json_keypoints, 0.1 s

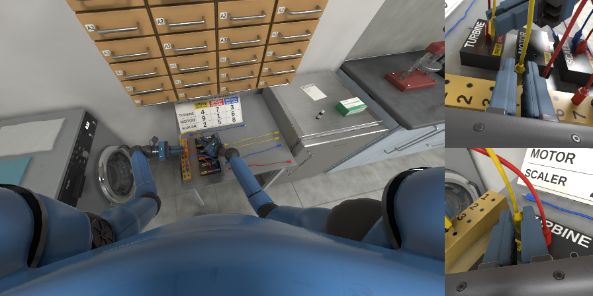R 570 99 75, 61 74 -30, 77 -64 0, 12. L 514 201 74, 17 -95 -24, -98 -18 0, 12. Base. Camera 98 -3 794, 50 -2 -86, -4 -100 0
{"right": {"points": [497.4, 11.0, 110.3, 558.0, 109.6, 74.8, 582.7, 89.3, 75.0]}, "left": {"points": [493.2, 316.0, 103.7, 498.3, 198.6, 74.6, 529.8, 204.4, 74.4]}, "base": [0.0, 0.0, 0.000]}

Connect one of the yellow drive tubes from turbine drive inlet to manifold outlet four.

{"right": {"points": [504.3, 21.3, 108.4, 569.6, 116.0, 72.7, 585.1, 103.3, 72.9]}, "left": {"points": [493.5, 316.0, 99.1, 504.4, 199.7, 69.5, 524.1, 203.3, 69.5]}, "base": [0.1, 0.0, 0.000]}
